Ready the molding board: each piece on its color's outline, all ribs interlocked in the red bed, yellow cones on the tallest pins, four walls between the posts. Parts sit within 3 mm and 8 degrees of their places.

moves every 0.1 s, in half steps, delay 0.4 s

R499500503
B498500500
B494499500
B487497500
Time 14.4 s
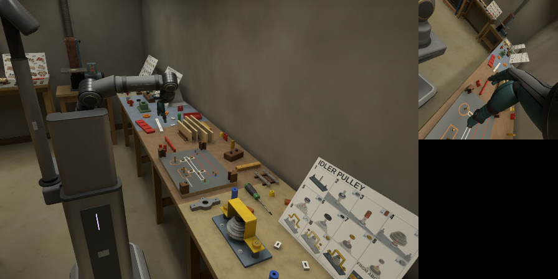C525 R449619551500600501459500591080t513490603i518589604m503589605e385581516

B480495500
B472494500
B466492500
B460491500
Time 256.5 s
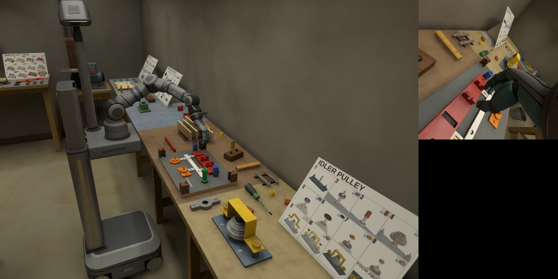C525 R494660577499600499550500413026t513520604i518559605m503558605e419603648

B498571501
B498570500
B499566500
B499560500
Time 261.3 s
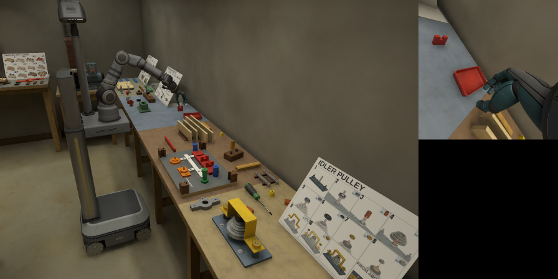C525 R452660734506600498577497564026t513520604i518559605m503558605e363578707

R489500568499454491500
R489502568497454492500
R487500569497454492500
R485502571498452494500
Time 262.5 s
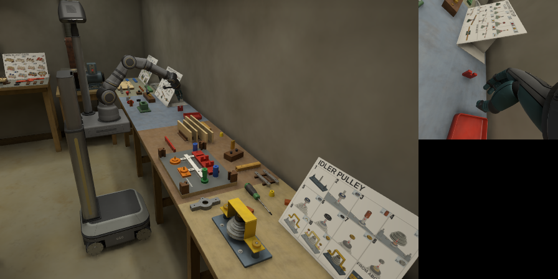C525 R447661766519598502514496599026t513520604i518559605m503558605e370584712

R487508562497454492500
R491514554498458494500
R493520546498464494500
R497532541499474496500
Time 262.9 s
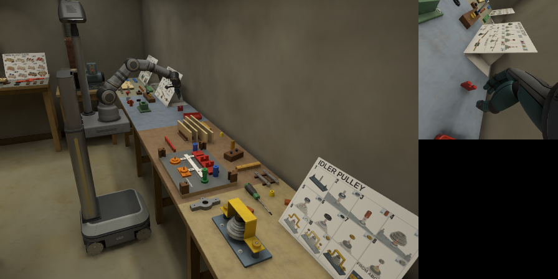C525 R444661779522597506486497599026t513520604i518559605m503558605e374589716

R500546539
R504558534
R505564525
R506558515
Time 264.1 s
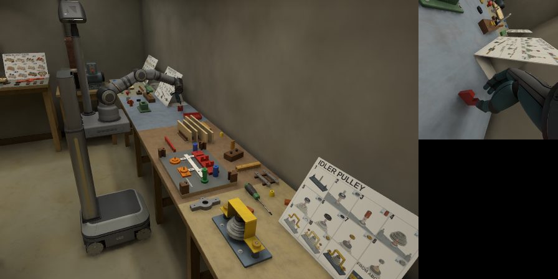C525 R444677794524596510460500592026t513520604i518559605m503558605e383608725

R506534498
R505536497
R502536496
R501536497
R499534498
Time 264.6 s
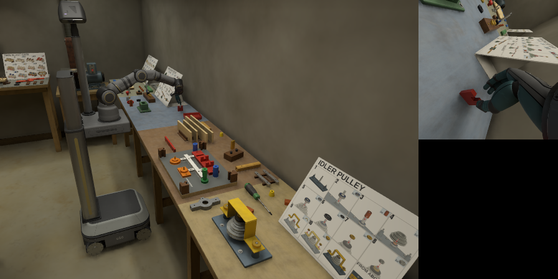C525 R444678794524596510460500592026t513520604i518559605m503558605e383609725

R500530500
hold
hold
hold
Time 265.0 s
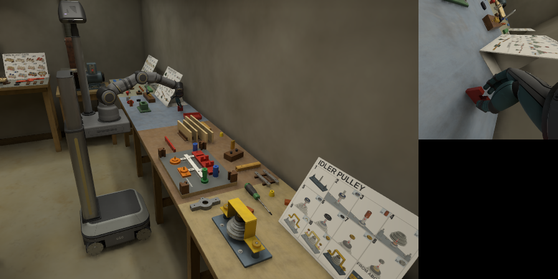C525 R444685794524596510460500592026t513520604i518559605m503558605e384612725

R501500497t500503500i500498500m501497500
Rt500505500i500495500m501495500
hold
Rt500504500i500495500m500495500
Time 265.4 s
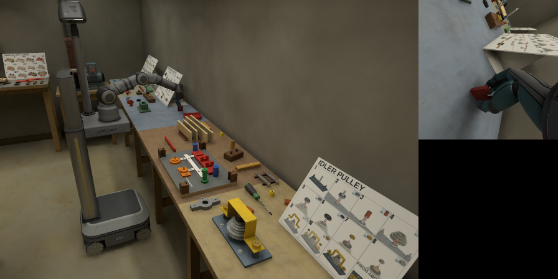C525 R444688794524596510460500592026t513520604i518559605m503558605e385614726

Rt500504500i500495500m500495500
Rt500504500i500495500m500495500
Rt500504500i500495500m500495500
Rt500504500i500495500m500495500
Rt500505500i500495500m500495500
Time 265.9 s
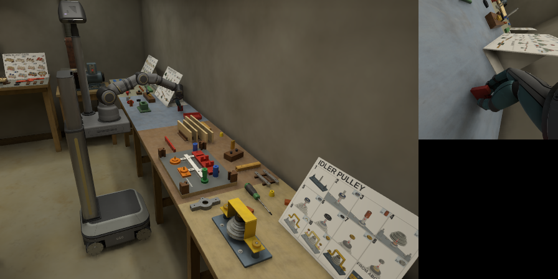C525 R444688794524596510460500592017t513524604i518554605m504553605e385614726

Rt500501500i500497500m500499500
Rt500505498i500497499m500499499
Rt500508497i499496498m500498498
hold
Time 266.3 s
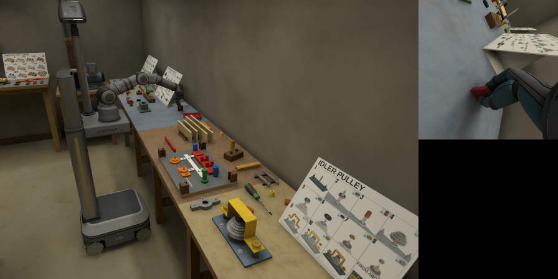C525 R444688794524596510460500592009t513528605i518550605m504549606e385614726

Rt501509497i500495498m500496498
Rt501508498
hold
Rm500496499
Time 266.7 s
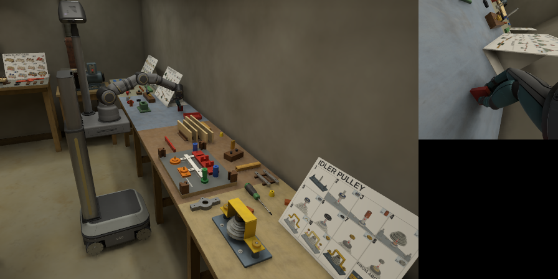C525 R444688794524596510460500592007t513528605i518548606m504548606e385614726

hold
hold
R500488500
R499474498
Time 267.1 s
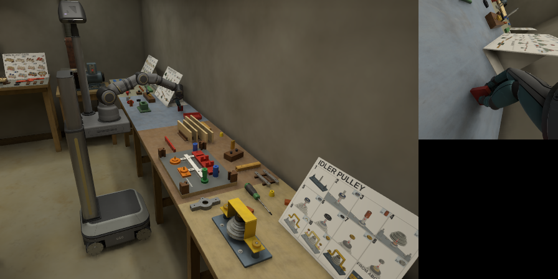C525 R444688794524596510460500592006t513529604i518548605m504547605e385614726

R496454498
R494436495
R489416488e477446494
R480406477
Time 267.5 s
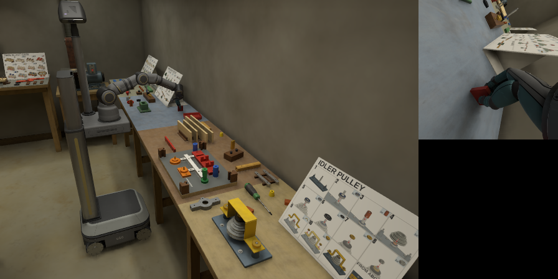C525 R444688794524596510460500592006t513529605i518548605m503547606e385614726

R463406460
R446418442500498500500
R429438425500496500500
R418456416
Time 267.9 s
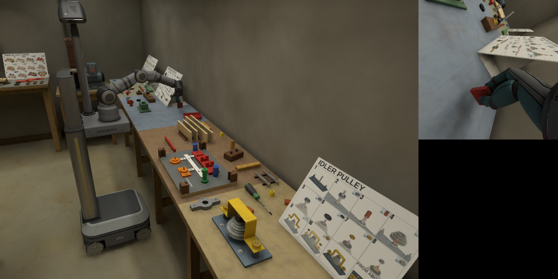C525 R444679794524596511460500592006t513529605i518548605m503547606e383609725

R413468412498494501500
R410474411498494501500
R414478413498494501500
R419480417499494503500
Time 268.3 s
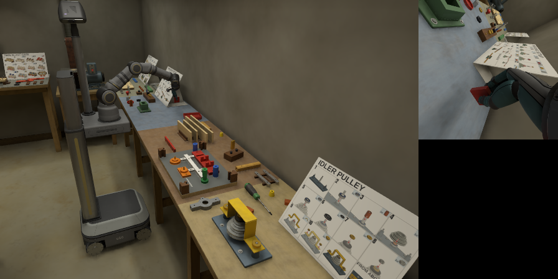C525 R437666786525596511460500591006t513529605i518548605m503547606e376594720

R428484426
R440486437498496501500
R454490451
R469492465498498501500
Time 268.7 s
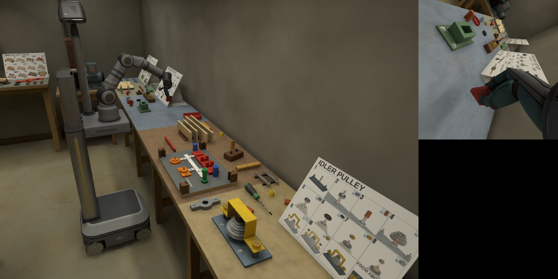C525 R423661773525596512457500590006t513529605i518548605m503547606e365580710

R483496478
hold
hold
hold
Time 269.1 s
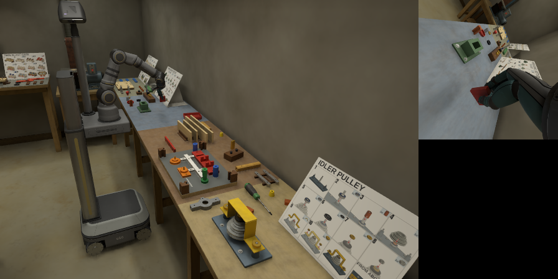C525 R414659763524596512456500590006t513529605i518548605m503547606e357574702

hold
B500499500
B500495500
B500489500
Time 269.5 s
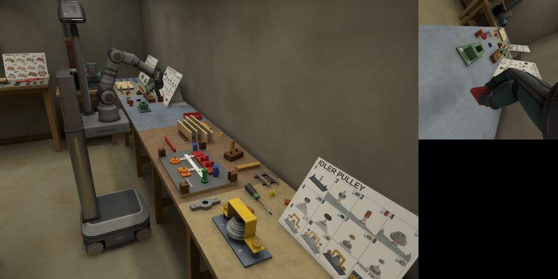C525 R411659760524596512455500589006t513529605i518548605m503547606e355573700

B500482500
R502498496 B500475500
B500469500
B500463500
B500458500
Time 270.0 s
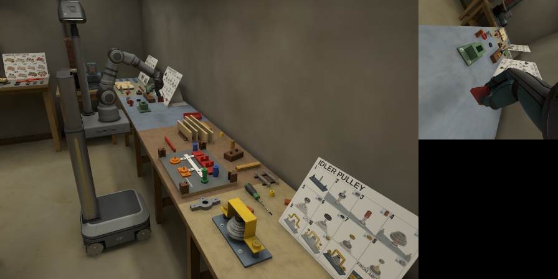C525 R411659759524596512455500589006t513529605i518548605m503547606e355573698

B500452500
B499447500
B499442500
B500438499
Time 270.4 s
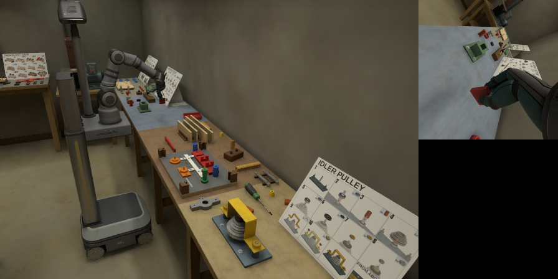C525 R416659747524596512455500589006t513529605i518548605m503547606e360573687

B500434499
B500431500
B500428500
Rm500495498 B500425500
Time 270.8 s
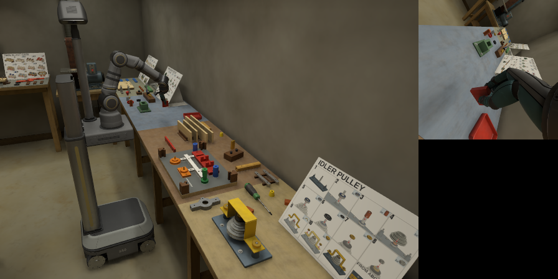C525 R424659731524596512455500589006t513529605i518548605m503547606e369573668

B499423500
B499422500
B500421500
B500421500
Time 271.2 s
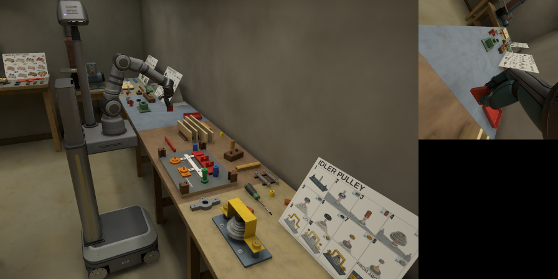C525 R437658703524596512455500589006t513529605i518548605m503547606e381573643

B500421500
B499422499
B499423499
B500425500
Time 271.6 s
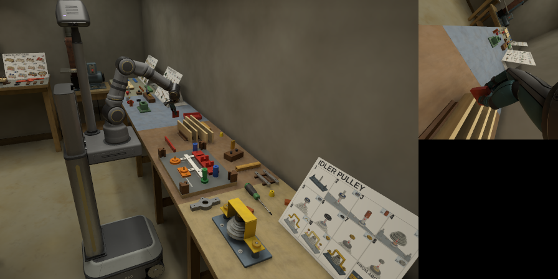C525 R450658674524596512455500589006t513529605i518548605m503546606e394573614

B500427500
B500430500
B500433500
B500437500
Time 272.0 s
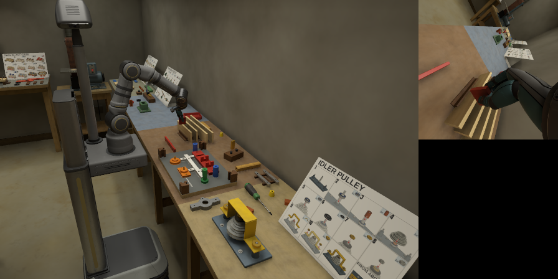C525 R463659645524596512455500589006t513529605i518548605m503546606e407573586

B499441500
B499446500
B500451500
B500456499
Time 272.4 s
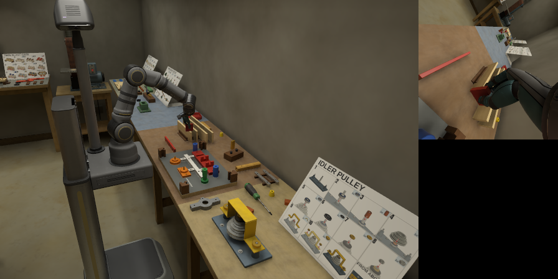C525 R475658619524596512455500589006t513529605i518548605m503546606e419573559

B500461499
B500467500
B500474500
B500480500
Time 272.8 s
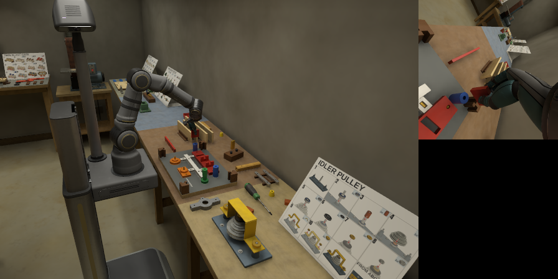C525 R485658598524596512455500589006t513529605i518548605m503546606e428573539

B500486500
hold
hold
R499500503
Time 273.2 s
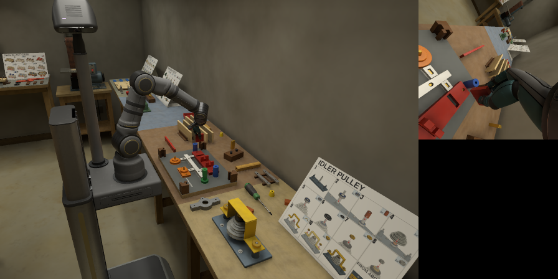C525 R491658586524596512455500589006t513529605i518548605m503546606e434573526

hold
hold
R500512500500498500500t499508497i499495498m501497498
R498524504499496498500
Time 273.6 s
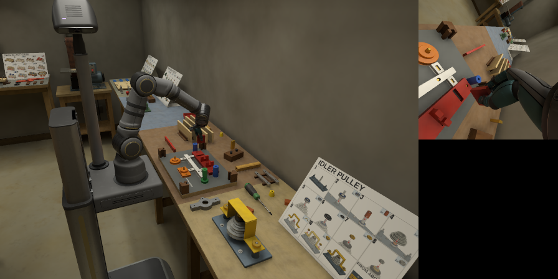C525 R492658582524596512455500589006t513529605i518548605m503546606e436573523

R496544508496492498500
R495556511495490496500
R495560511
R496556508498494497500
